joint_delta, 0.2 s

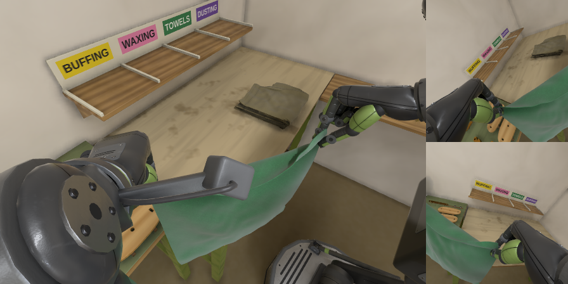R joints 133 -4 -78 103 85 -101 128, 329 141 391, 24 26 -94, 95 -27 17, 0, tips 15 39 125, 17 51 125, 6 45 63, -10 43 56, -22 42 51. L joints 116 74 -78 81 111 -84 -15, 469 412 394, 11 -16 -98, -85 50 -18, 0, tips 14 -37 125, 17 -49 125, 6 -45 63, -10 -43 56, -22 -42 51. Torso joints 380. Base. Camera 288 470 664, 47 -49 -73, -72 -69 0

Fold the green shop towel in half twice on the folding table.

R500501500501500500500500t502516495i502487495m500500500r500500500l500500500 L500499500500499500501500t502483494i502512495m500500501r499500499l500500500 B501511444
